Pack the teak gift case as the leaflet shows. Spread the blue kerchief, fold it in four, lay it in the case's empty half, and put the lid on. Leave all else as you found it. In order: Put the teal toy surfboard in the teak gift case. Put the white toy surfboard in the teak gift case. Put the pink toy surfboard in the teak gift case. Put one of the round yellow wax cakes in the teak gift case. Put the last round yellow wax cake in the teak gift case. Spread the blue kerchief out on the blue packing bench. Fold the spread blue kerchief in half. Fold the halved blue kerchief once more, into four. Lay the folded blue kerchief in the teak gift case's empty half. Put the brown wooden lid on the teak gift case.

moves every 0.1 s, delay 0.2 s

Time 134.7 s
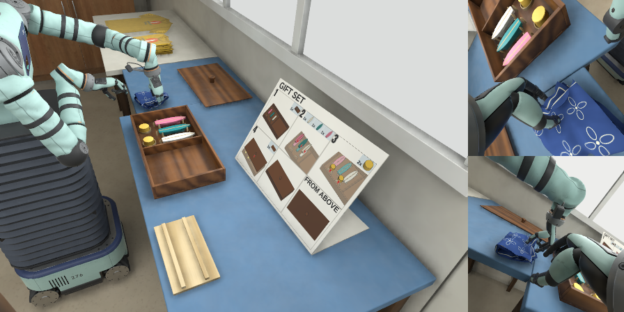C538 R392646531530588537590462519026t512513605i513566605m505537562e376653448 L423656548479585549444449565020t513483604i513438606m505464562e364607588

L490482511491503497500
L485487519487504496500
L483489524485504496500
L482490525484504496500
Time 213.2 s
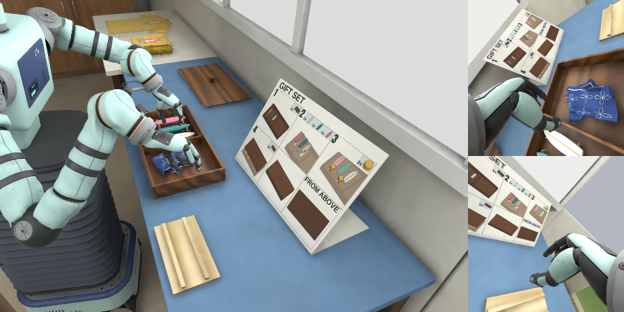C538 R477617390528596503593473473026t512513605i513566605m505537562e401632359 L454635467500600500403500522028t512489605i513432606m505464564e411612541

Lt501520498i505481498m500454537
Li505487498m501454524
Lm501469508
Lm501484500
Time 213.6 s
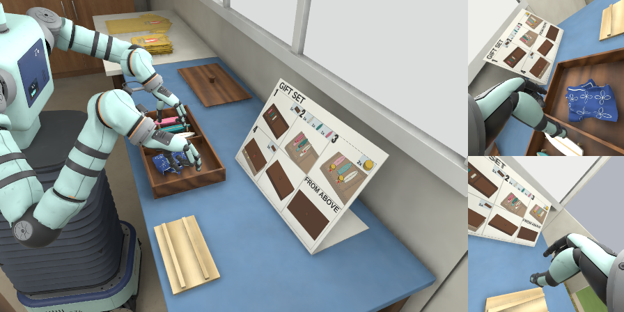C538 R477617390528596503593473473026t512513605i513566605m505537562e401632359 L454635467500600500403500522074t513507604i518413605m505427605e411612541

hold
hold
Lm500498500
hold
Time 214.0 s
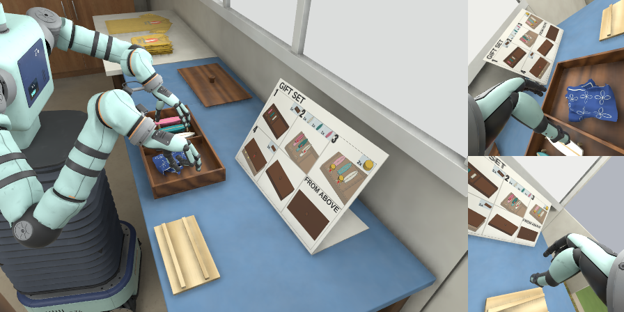C538 R477617390528596503593473473026t512513605i513566605m505537562e401632359 L454635467500600500403500522080t513510603i520411604m505411605e411612541

L500498506
L502499518
L504500531500499499500t500498501i500502501m500503500
L506500543
L507501550501499499500m500502500
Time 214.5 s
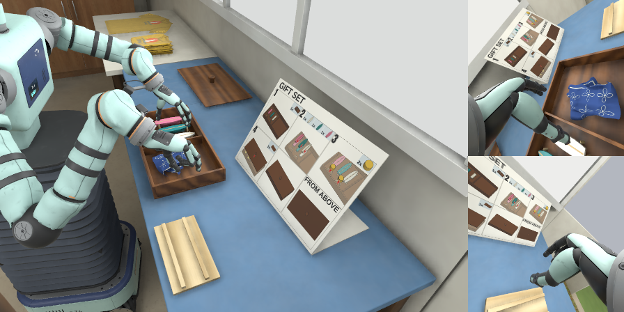C538 R477617390528596503593473473026t512513605i513566605m505537562e401632359 L455635474501600500402501522080t513510603i520411604m505411605e408612547

L508501553501498499500
L509501553501498499500t500497501i500503501
L509501553501499498500t500493502i500502501m500502501
L508501553501499498500t500497500i500501500m500502500
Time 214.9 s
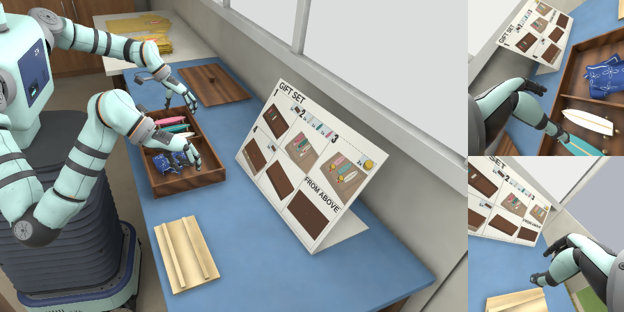C538 R477617390528596503593473473026t512513605i513566605m505537562e401632359 L459636497502600501402502520080t513508604i520413605m505413605e398611564

L508501553501498499500t500498501m500501500
L508501553501498499500t500495501i500501500m500503500
L508501552501499499500t499498499i501500499
L508501552502499499500i501499499m500504500e479497516
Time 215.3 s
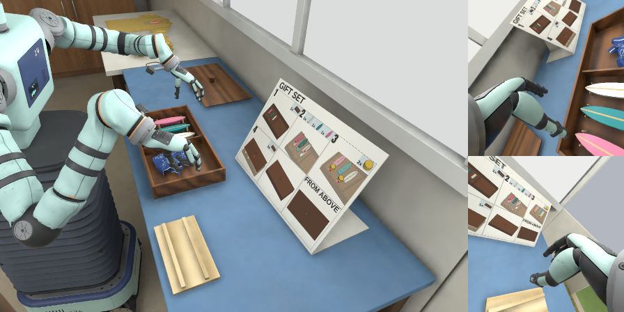C538 R477617390528596503593473473026t512513605i513566605m505537562e401632359 L463637521504600502402504518074t513503605i519418606m505415606e387609576

L509501552502498498500i501498499m500503500
L509501552t500498499i500502498m500504499
L508501553501499499500t500497500i500502498m500504499
L508501552501499498500t500496501i500496499m500501500
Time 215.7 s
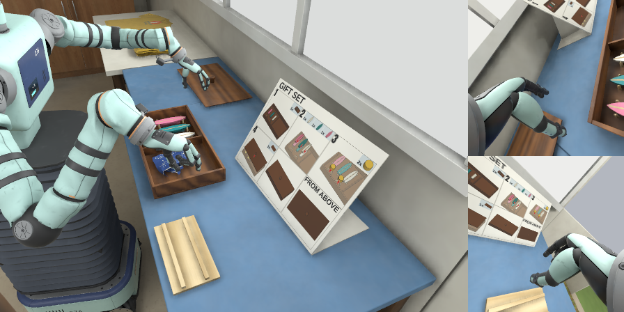C538 R477617390528596503593473473026t512513605i513566605m505537562e401632359 L467638541506600504402505517069t512501604i520421607m505419606e378606582

L508501552501498498500t500491501i500497500m500505500
L508501552501498499500t500497500i500502499
L509501552502499499500i500507499
L509501551502499498500t500499499i500508499m500504500
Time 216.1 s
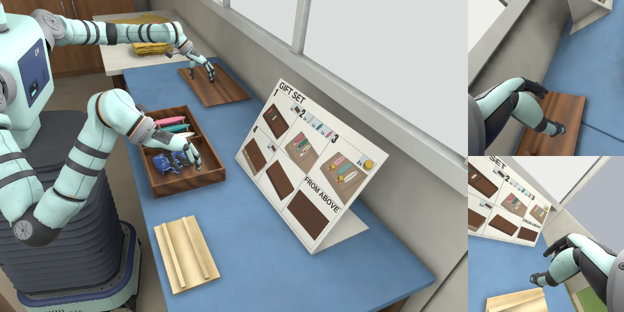C538 R477617390529596503593473473026t512513605i513566605m505537562e401632359 L471639568507600505401507515058t513494605i520421606m505424605e373604585

L508502551502498498500t500495500i500498500
L508507550t500499500i500501500m500501500
L508514546501499499500i500502500m500501500
L507517538i500504500
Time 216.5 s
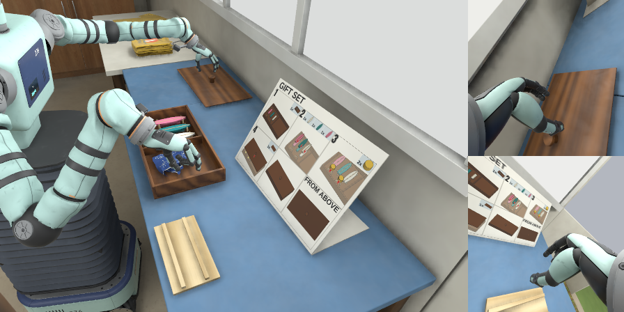C538 R477617390529596503593473473026t512513605i513566605m505537562e401632359 L475641591509599506401508513053t513492604i520424606m505428605e376604584

L504515526
L502510514
L500504505
hold
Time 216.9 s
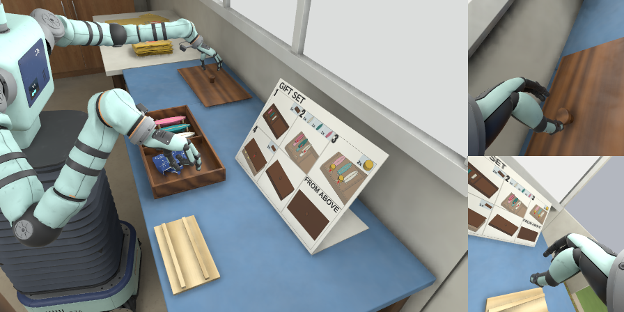C538 R477617390528596503593473473026t512513605i513566605m505537562e401632359 L477649604510599506401509513052t512493604i520428605m505428605e382605581

hold
hold
hold
L500498498
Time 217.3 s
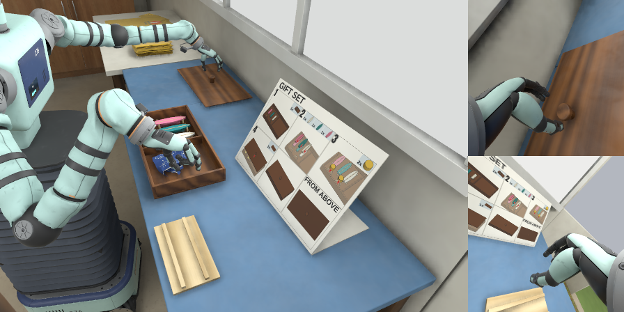C538 R477617390528596503593473473026t512513605i513566605m505537562e401632359 L477649605510599507401509513052t512493604i520428606m505428605e382606580

L500498497
hold
hold
hold
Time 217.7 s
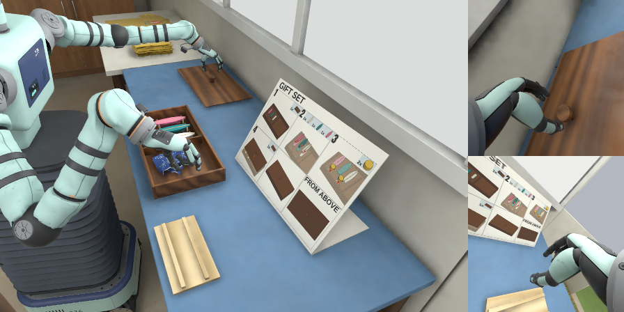C538 R477617390528596503593473473026t512513605i513566605m505537562e401632359 L477649604510599507401509513052t512493604i520428606m505428605e382606580

L498507499
L498516498
L498518498
L498517499
L498515499501500500500
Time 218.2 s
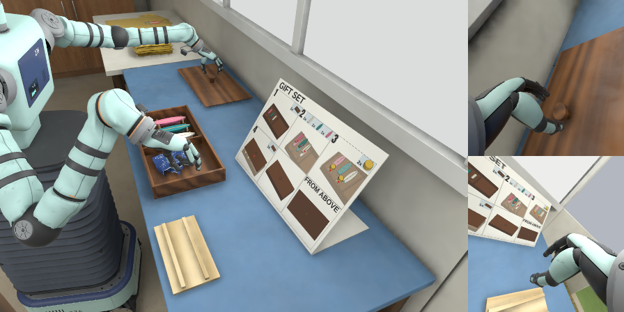C538 R477617390528596503593473473026t512513605i513566605m505537562e401632359 L477654604510599507401509513052t512493604i520428606m505428605e382608579

L499512499
L499506499
L499500499
hold
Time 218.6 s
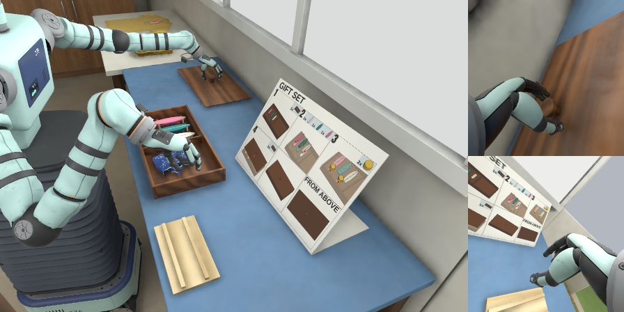C538 R477617390528596503593473473026t512513605i513566605m505537562e401632359 L477661604510599508401509513052t512493604i520428606m505428605e383611577

Lt500497500i500502500m500503500
Lt500495500i500504500m500505500
Li500504500m500505500
Lt500495500i500505500m500505500
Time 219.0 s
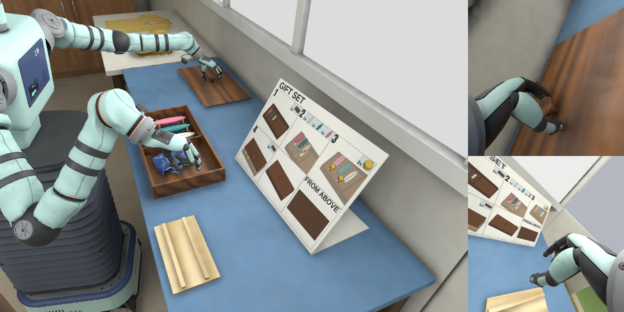C538 R477617390528596503593473473026t512513605i513566605m505537562e401632359 L477661604510599508401509513048t513491604i520430606m505431605e383611577

Lt500496500i500505500m500505500
Lt500496500i500505500m500505500
Lt500496500i500505500m500505500
Lt500496500i500505500m500505500
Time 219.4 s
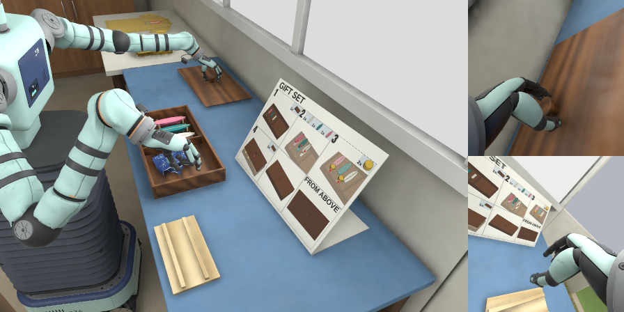C538 R477617390528596503593473473026t512513605i513566605m505537562e401632359 L477661604510599508401509513036t513485604i520436606m505438605e383611577

Lt500496500i500506500m500505500
Lt500496500i500506500m500505500
Lt500496500i500506500m500505500
Lt500496500i500506500m500505500
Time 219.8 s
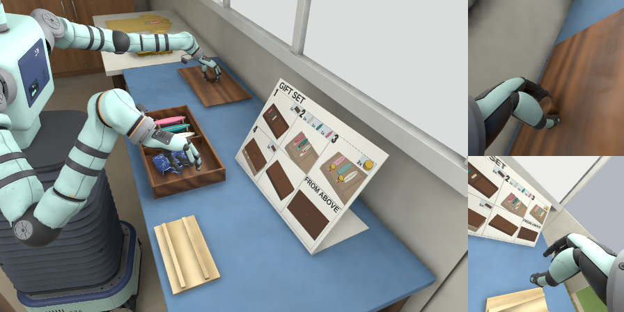C538 R477617390528596503593473473026t512513605i513566605m505537562e401632359 L477661604510599508401509513026t513482605i520443606m505443605e383611577

Lt500495500i500501500m500505500
Lt500495500m500505500
Lt500496499i500505499m500501499
Lt501488496i499510497m500505497
Lt501483494i498512496m500508496
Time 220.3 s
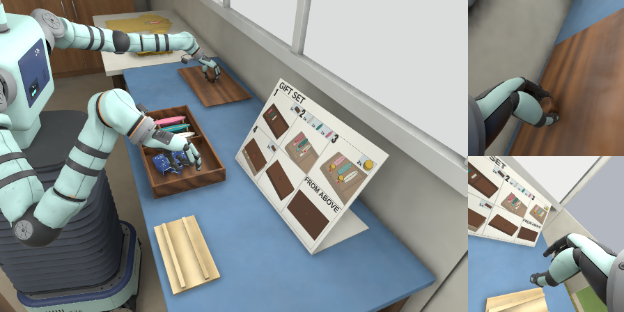C538 R477617390528596503593473473026t512513605i513566605m505537562e401632359 L477661604510599508401509513019t513478605i520445606m505448606e383611577

Lt501484495i498510497
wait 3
L499496499
L498495499
hold
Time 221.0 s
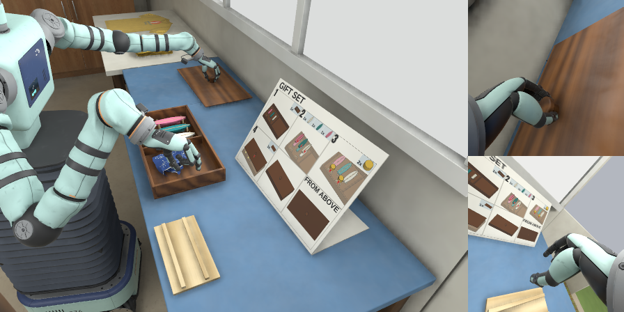C538 R477617390528596503593473473026t512513605i513566605m505537562e401632359 L477661604510599508401509513016t513476604i520447605m505449605e383611577

hold
hold
L499488498
L499480498
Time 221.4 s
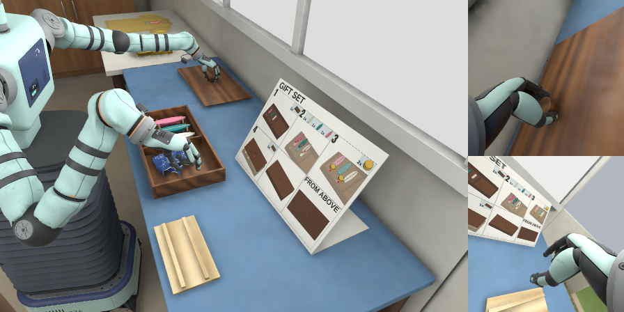C538 R477617390528596503593473473026t512513605i513566605m505537562e401632359 L477661604510599508401509513016t513476604i520447605m505448605e383611578

L498477497
L496476494t501482495i498511497m499508497
L494478486t502480493i498512496m499509496
L491483478t502477492i498513495m499510495
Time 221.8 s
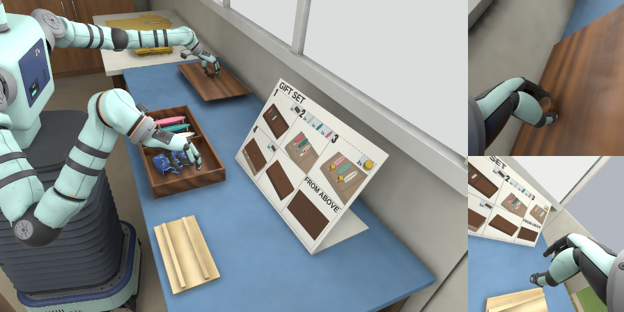C538 R477617390528596503593473473026t512513605i513566605m505537562e401632359 L476651602510599508401509513015t513476604i520447605m505449605e380608581

L488486469
L486488461t502478492
L484488456499501500500i498512496
L482487452
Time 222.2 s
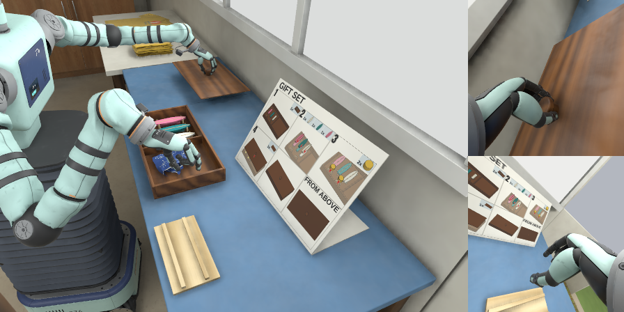C538 R477617390528596503593473473026t512513605i513566605m505537562e401632359 L472647587510599508401509513014t513476604i520448605m504449604e372606585

L482486451
L483487451
L484489451
L484489451500501500500
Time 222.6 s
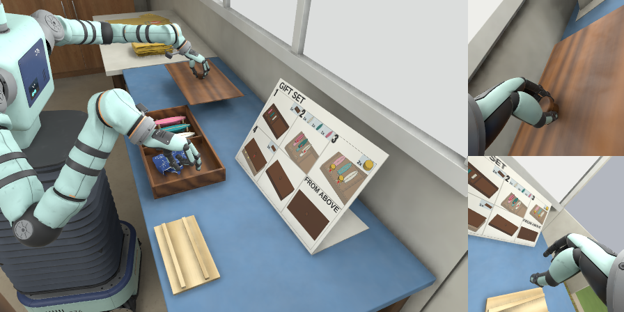C538 R477617390528596503593473473026t512513605i513566605m505537562e401632359 L465642566510599508401509513014t513475604i521448605m504449604e367605588

L485490450
L486493450499501501500
L487494449
L488495449
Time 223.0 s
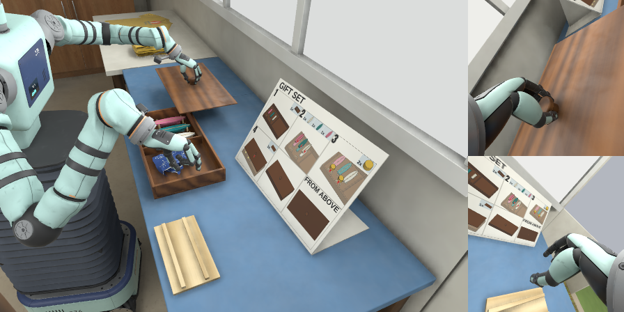C538 R477617390528596503593473473026t512513605i513566605m505537562e401632359 L459640547510599508401509514014t513475604i521448605m504449604e369606586

L488496449500501500500
L489497449
L489498450
L490498451
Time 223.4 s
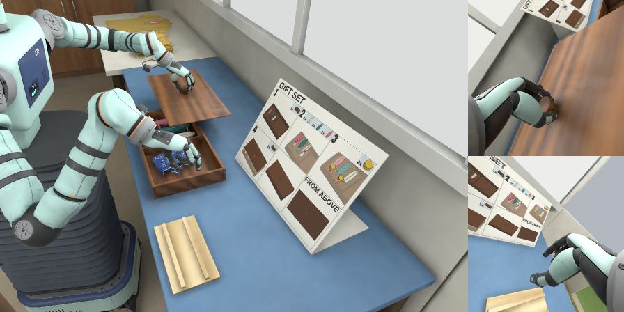C538 R477617390528596503593473473026t512513605i513566605m505537562e401632359 L455639525510599508402509515014t513475604i521448605m504449604e379611580

L491498455i497513495
L493498461
L495498467500501500500
L496499472
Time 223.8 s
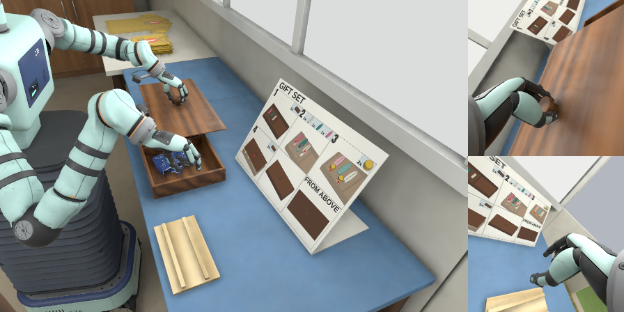C538 R477617390528596503593473473026t512513605i513566605m505537562e401632359 L452640503510599508402509515014t513475604i521448605m504449604e390617569

L496500475
L497499475
L498500475
L499501475
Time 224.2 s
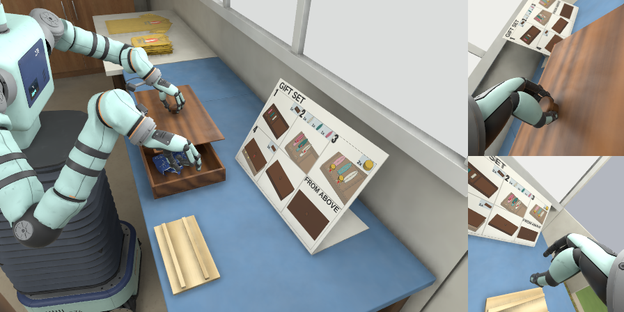C538 R477617390528596503593473473026t512513605i513566605m505537562e401632359 L451641491510599508402508516014t513475604i520448605m504449604e397619559

L499500475
L499500475
L499501475
L499501476
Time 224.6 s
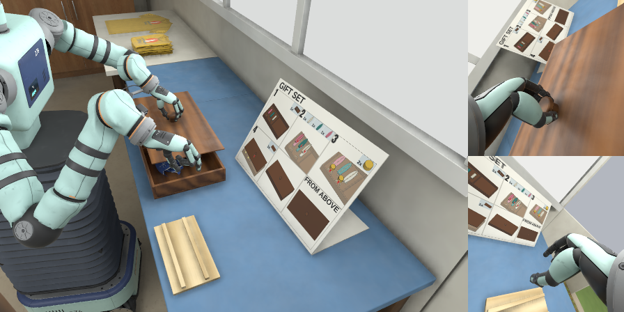C538 R477617390528596503593473473026t512513605i513566605m505537562e401632359 L451642481510599508402508516014t513475604i520448605m504449604e402622549

L499500481
L499499486
L499498493
hold
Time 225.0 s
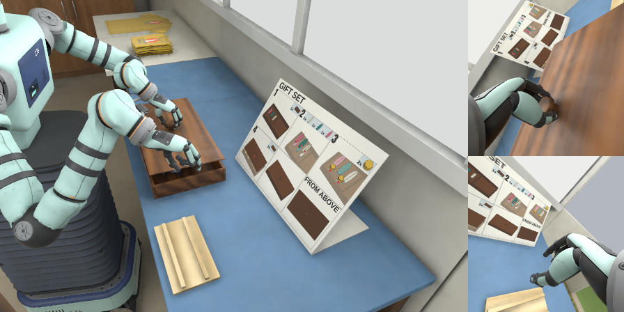C538 R477617390528596503593473473026t512513605i513566605m505537562e401632359 L452643472510599508402508516014t513475604i520448605m504449604e404623541

hold
hold
hold
L498498501
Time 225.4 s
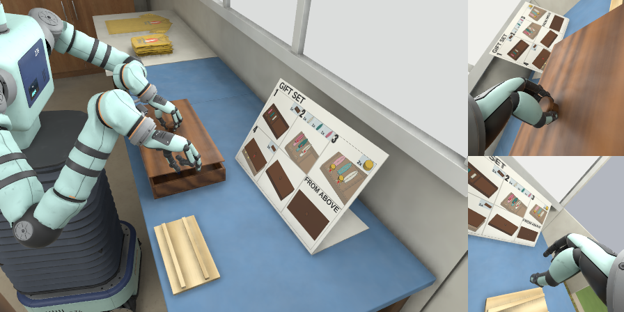C538 R477617390528596503593473473026t512513605i513566605m505537562e401632359 L452643472510599508402508516014t513475604i520448605m504449604e405623541

L498499502
hold
hold
L499500501
L499503501501500499500
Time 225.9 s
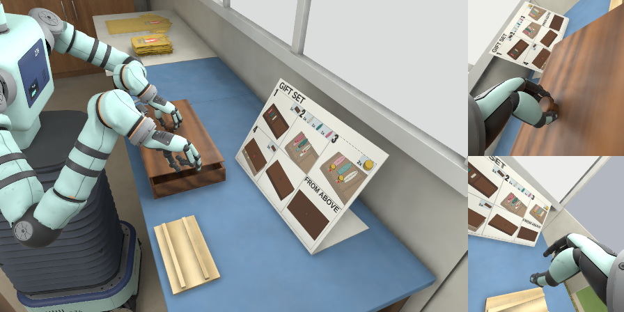C538 R477617390528596503593473473026t512513605i513566605m505537562e401632359 L452644472510599508402508516014t513475604i520448605m504449604e404623541

L498504501
L498503500501499500500
L499502501501499500500
L499502501
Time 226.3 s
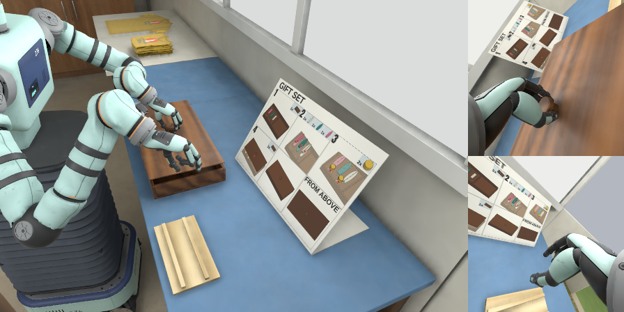C538 R477617390528596503593473473026t512513605i513566605m505537562e401632359 L451646472510599509402509515014t513475604i520448605m504449604e404624541

hold
hold
hold
L498499501
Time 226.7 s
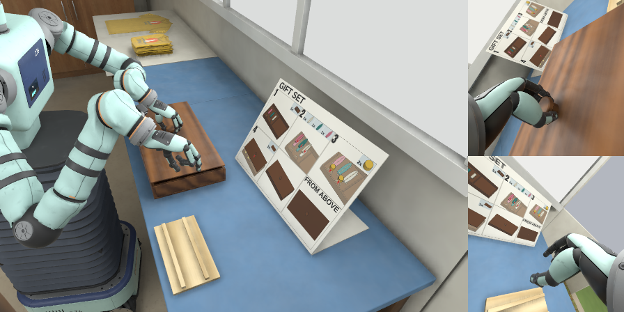C538 R477617390528596503593473473026t512513605i513566605m505537562e401632359 L452648472510599510402509515014t513475604i520448605m504449604e403624541

L498501501
L499502501
L499502501
L498502501
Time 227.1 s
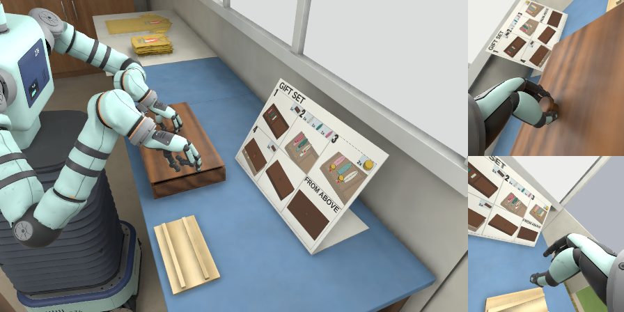C538 R477617390528596503593473473026t512513605i513566605m505537562e401632359 L452649472510599510402509515014t513475604i520448605m504449604e403625541

L498501500
L498501500t501479492i497514495
hold
L498500501
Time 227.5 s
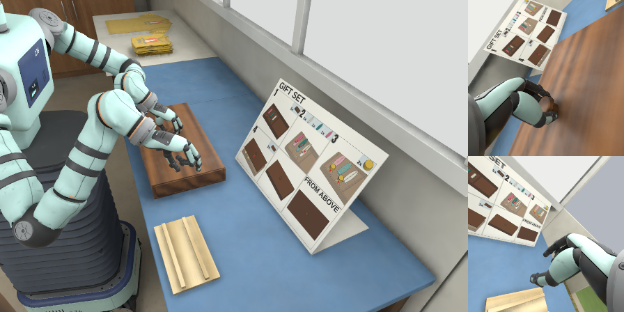C538 R477617390528596503593473473026t512513605i513566605m505537562e401632359 L451650472510599510402509515014t513475604i520448605m504449604e402626541

hold
L498500501
hold
hold
L498500500
hold
L499500499
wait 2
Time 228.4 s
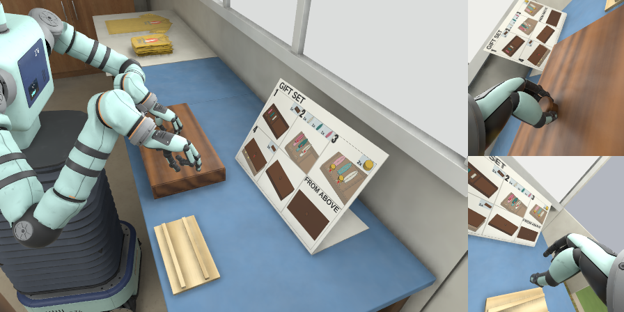C538 R477617390528596503593473473026t512513605i513566605m505537562e401632359 L451651472510599510402509515014t512475604i520448605m504449604e402626541

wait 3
L499499500t501485496i498510497m501508497
Lt500496499i499503499m500502499
Lt500501500i500499500m500499500
Lt500501500i500499500m500499500
Lt500501500i500498500m500498500
L499499500t500502500i500498500m500498500
Lt500506500i500493500m500493500
